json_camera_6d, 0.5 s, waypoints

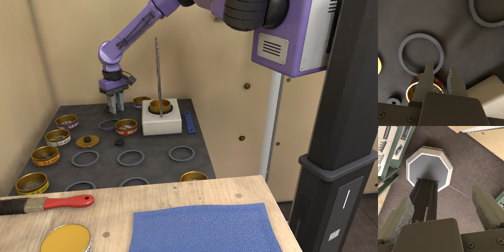R 313 -360 1068, 0 87 49, 66 -37 65, 94. L -274 -67 1128, -2 86 51, 66 -37 65, 24. Base. Camera 1339, -1 -87 -49
{"right": {"position": [0.313, -0.360, 1.068], "rotation": [-0.752, -0.320, 0.576, 0.659, -0.371, 0.654], "gripper": 0.094}, "left": {"position": [-0.274, -0.067, 1.128], "rotation": [-0.747, -0.346, 0.568, 0.665, -0.369, 0.650], "gripper": 0.024}, "base": [0.000, 0.000, 0.000]}

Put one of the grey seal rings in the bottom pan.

{"right": {"position": [0.313, -0.360, 1.068], "rotation": [-0.752, -0.320, 0.576, 0.659, -0.371, 0.654], "gripper": 0.094}, "left": {"position": [-0.275, -0.032, 1.149], "rotation": [-0.747, -0.346, 0.568, 0.665, -0.369, 0.649], "gripper": 0.024}, "base": [0.000, 0.000, -0.001]}
